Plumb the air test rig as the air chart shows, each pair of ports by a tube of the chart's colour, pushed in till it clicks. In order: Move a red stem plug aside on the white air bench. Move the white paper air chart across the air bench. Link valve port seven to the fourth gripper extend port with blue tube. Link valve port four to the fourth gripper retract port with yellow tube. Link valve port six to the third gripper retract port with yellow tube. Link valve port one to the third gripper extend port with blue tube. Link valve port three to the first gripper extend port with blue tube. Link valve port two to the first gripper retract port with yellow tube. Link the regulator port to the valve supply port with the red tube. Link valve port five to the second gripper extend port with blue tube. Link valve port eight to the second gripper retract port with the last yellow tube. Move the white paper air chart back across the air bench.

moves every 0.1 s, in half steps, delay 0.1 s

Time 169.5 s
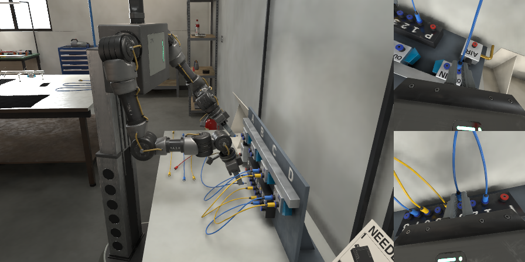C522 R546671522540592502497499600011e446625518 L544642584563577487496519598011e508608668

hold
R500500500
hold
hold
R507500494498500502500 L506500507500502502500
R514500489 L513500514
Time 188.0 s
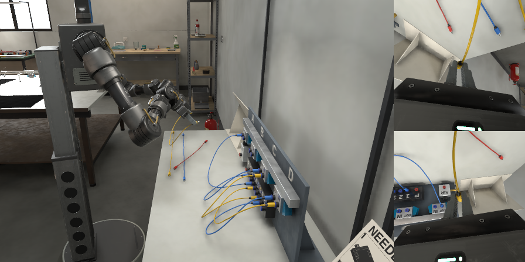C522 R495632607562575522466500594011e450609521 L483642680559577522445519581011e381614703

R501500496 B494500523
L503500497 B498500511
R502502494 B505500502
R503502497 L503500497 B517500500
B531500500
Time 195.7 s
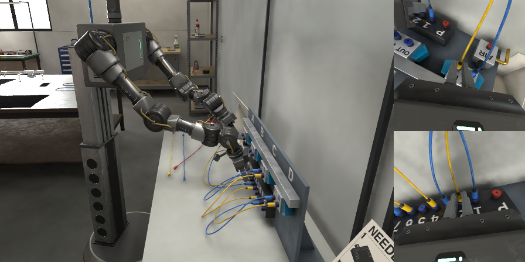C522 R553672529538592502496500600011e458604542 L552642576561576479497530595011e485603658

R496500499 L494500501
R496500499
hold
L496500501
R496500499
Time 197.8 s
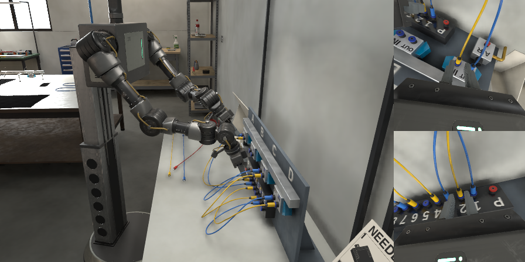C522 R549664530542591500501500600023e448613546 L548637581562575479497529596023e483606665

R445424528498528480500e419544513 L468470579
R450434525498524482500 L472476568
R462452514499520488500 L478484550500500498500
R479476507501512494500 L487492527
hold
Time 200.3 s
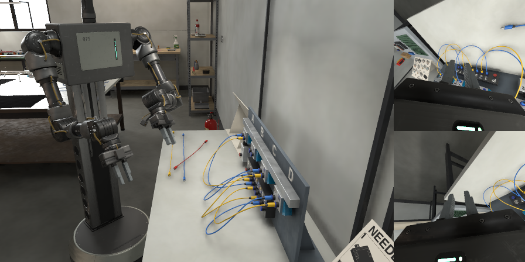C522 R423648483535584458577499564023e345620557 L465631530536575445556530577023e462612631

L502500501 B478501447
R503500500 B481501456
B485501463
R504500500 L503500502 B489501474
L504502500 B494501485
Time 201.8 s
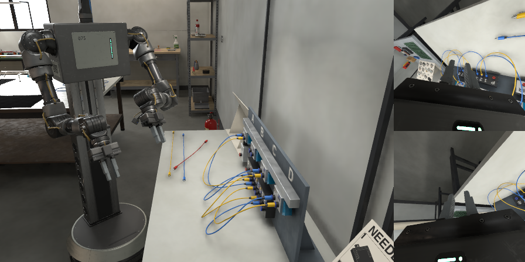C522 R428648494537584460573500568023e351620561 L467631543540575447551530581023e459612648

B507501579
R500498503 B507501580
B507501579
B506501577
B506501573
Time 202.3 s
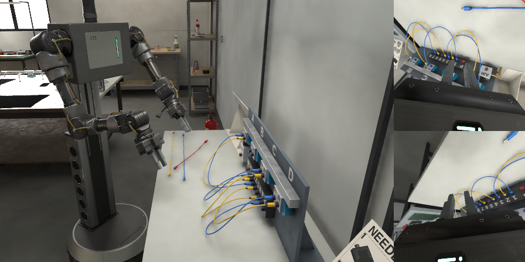C522 R472648520548584474549500587023e378620561 L494631578553575461525530592023e456612676

B505501568
B505501562
R497500499 B504501554
B503501545
B503501535
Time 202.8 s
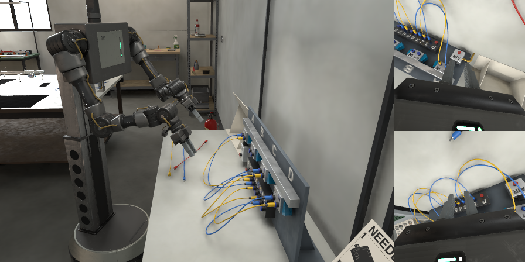C522 R499648548552584485528500596023e397620566 L508631610561575474503530595023e448612695

L497498497 B502501524
R499500496 B501501513
R497500495500502500500 L499500496
hold
hold
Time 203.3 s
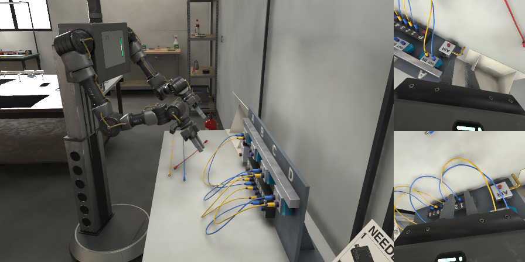C522 R505648556553584488523500597023e401620567 L510631618562575478497530595023e447612698

hold
hold
R498502500502512501500 L502508510500494502500 B500500500
R496504499504524501500 L502516518503488503500
R492506500505534503500 L504526528505482505500
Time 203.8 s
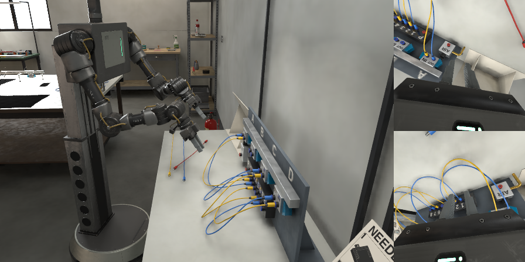C522 R505648556552584486527499596023e402620565 L510632619562576480495529595023e447611699

R489508505507538504500 L505532532505480505500
R487508507507540504500 L507538539505476505500
R482512512507542504500 L506540546505474505500
R477516516507542504500 L507542548506474507500
R472520521507540504500 L507544550506474507500
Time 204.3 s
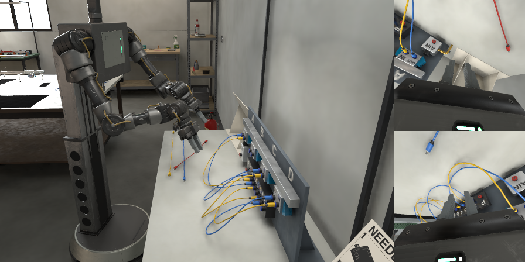C522 R501650557543587475558495582023e407616556 L511640628561579495475524594023e450609702

R463526527507540504500 L506546552506476507500
R457530537507542504500 L506546554505476505500
R449536547507542504500 L505548556506474507500
R442540550507542504500 L507550558506474507500
R440544553507540504500 L505552558506476507500
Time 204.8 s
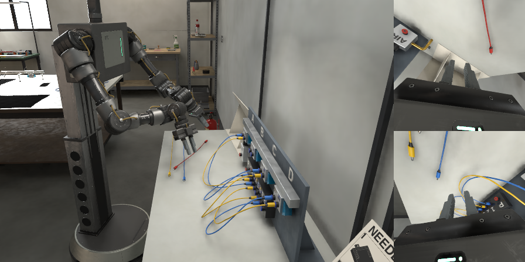C522 R491658566530590467583493556023e413612554 L513652641556582512454518587023e449610705

R444542550509540504500e506500517 L505554558506476507500
R451540544510540506500e502504526 L502554555504476507500
R458536539508542506500e499506529 L502552553504474507500
R466532532507540504500 L501548547506474507500
R471530525507540504500 L500546543506474507500
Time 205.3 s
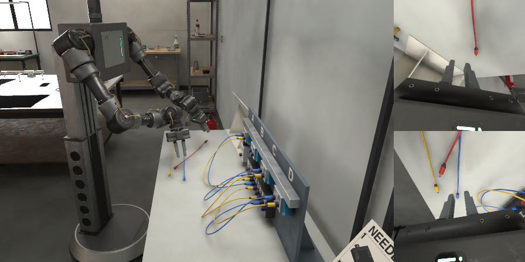C522 R479668577514593465597494523023e414613560 L514665655546585526436511576023e447611705

R476526520509542504500 L498540535506474507500
R481522515507542504500e499506533 L496534528504476509500
R484520512507542504500 L497526521504476507500
R488520509507540504500 L497522515504478507500
R491516506507538504500 L498514509505482505500
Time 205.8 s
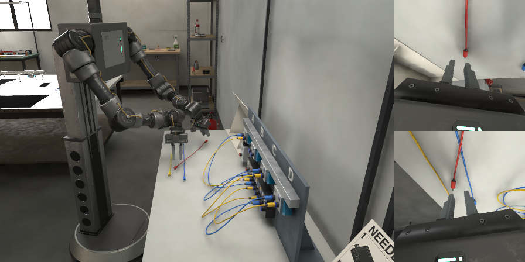C522 R474674581499595469599497488023e414614568 L514674663534586538421504561023e446612699

R493512506505534503500 L497510505503486503500
R497506503504526501500 L499504502502490501500
R498504500502516501500 L499502502502492501500
R498502500502508501500
hold
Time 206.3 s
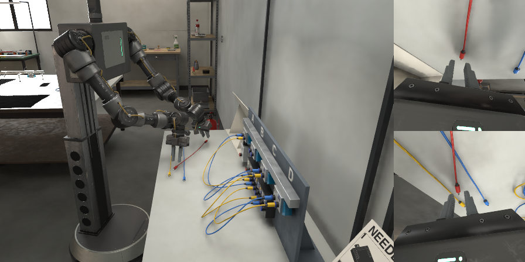C522 R472677582490596474594500465023e415613573 L513676664527586544415500552023e447611695

R500500500
hold
hold
hold
R498512499500506498500 L499514504500496500500
R498526499500510498500 L498530509500492500500
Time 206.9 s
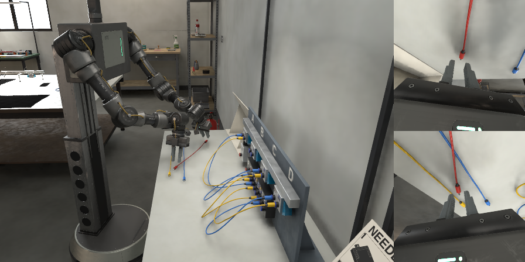C522 R472677582490596475593500463023e415613574 L513677664527586544414500551023e447611695

R496536499498510500500 L498538509498492500500
R496536501498508500500 L499534506498492500500
R498528500 L499528504
R500520500 L500520500
R500512498 L498512500
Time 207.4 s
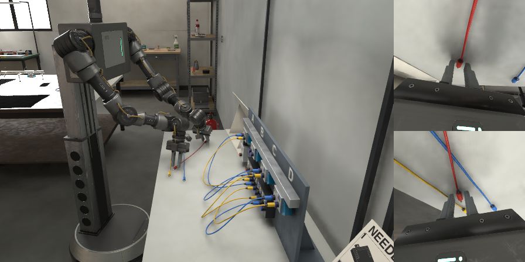C522 R472685582488596474591500458023e413614582 L513685666524586545412500547023e447611691

hold
L500500500
hold
hold
R500500500500502500476 L500500500500500500476
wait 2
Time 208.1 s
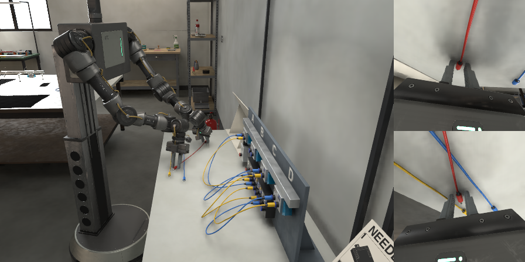C522 R472686582488596474591500458023e413614582 L513685666524586545412500547023e447611690

hold
hold
hold
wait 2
R500486502e500502484 L500486498
R503472503500498500500 L497472497
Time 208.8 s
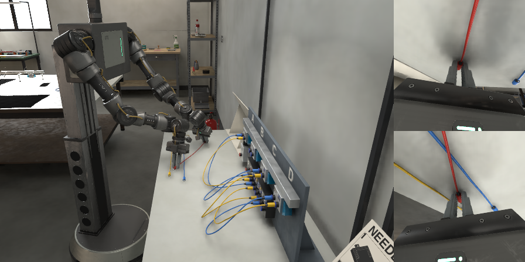C522 R472685582488596474590499457011e413614582 L513684665524586545412500547011e447611691

R505460503500488498500 L494464491500504498500
R507458503500478498500 L491464488497510497500
R510452500499470496500 L489460480495514495500
R514448497499464496500 L489456478492518494500
R513450495499462496500 L486456475490520494500
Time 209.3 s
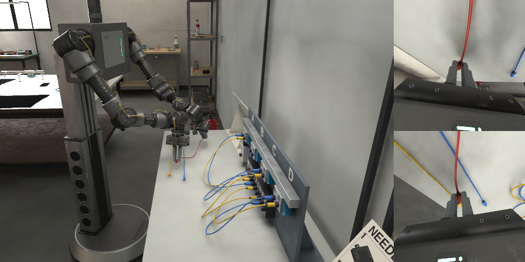C522 R474674582497596472597496476011e414614569 L511675662531587539416505555011e445612698

R515452492500460498500 L486460476490520494500
R513456493498460499500 L486462476490520492500
R513458493497462497500 L487464478490520492500
R509462494497462497500 L487468478490520492500
R508462492495462497500 L487468478490520492500
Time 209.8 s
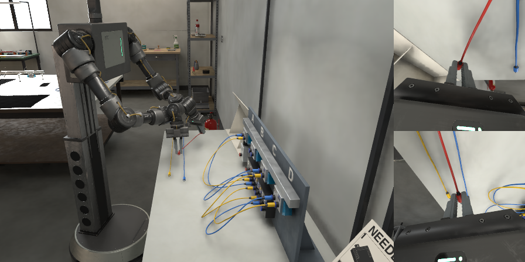C522 R477663581509595471599493510011e416611557 L508665656542587525428515568011e443614707

R508466492493460497500 L487470480490522492500
R506468492493462497500 L485472481490522494500
R506470492493462497500 L483474481490522494500
R506472490491462496500 L483474479490520492500
R506474490490462494500 L483476479490520492500
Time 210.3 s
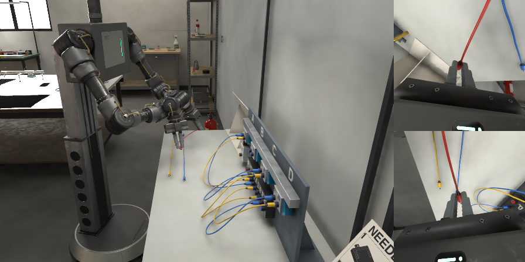C522 R479655579521593470590493542011e415609547 L504658651551586509443525578011e439615714

R504476491490462494500 L483476479490520492500
R504476493491462496500 L482476475490522492500
R504478493490462494500 L482476473488522493500
R504480493490462494500 L481478470488522494500
R504484493490462494500 L480476466488520494500
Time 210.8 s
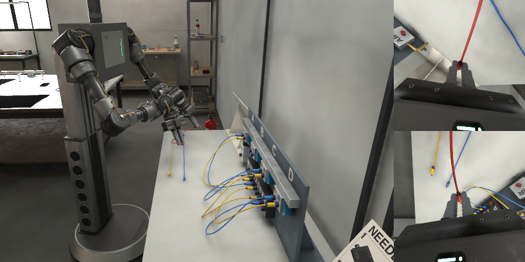C522 R480649577536589472571494570011e412608539 L499652645556582492459536584011e434616718

R504484493490464494500 L478476460490520494500e489504505
R504486493490462494500 L480474457490520492500e490504502
R505488495490462494500 L479472455490522494500e484508493
R504490499493462496500 L477472454488520494500e478514487
R504492499493462496500 L480470457490518494500e483510488
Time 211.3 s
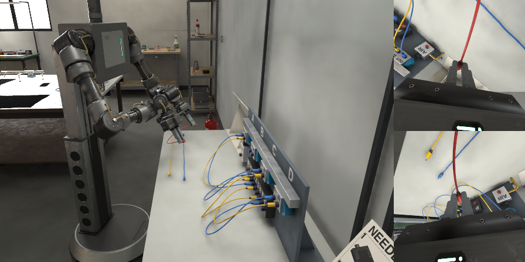C522 R481646575548585479545497589011e405611536 L494646634558578475477545586011e431618718

R502496500493466496500 L481476463491516496500e480512484
R502496500495472495500 L483478473493514496500e483508490
R502498501495478497500 L490482482495510497500
R502500501498486499500 L493490489498506499500
hold
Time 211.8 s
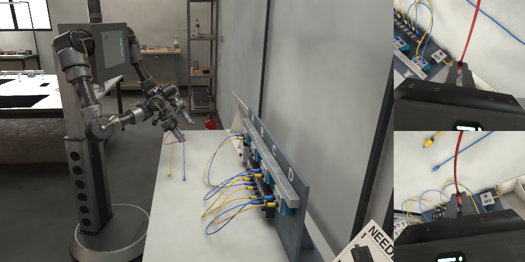C522 R482645575554583487523500597011e394618541 L491641628557575465487550586011e427620715

hold
hold
hold
B506500498
B518500494
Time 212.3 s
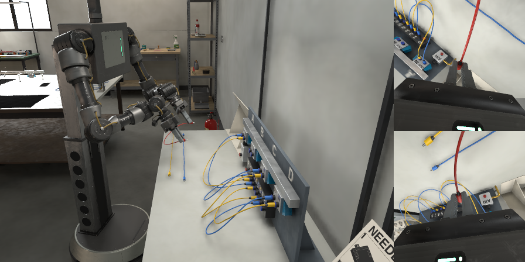C522 R482645575554583487523500597011e394618542 L491641628557574465487550586011e428620714

B532500489
B544499484
B553499480
B560499479
R499500498 B561499480
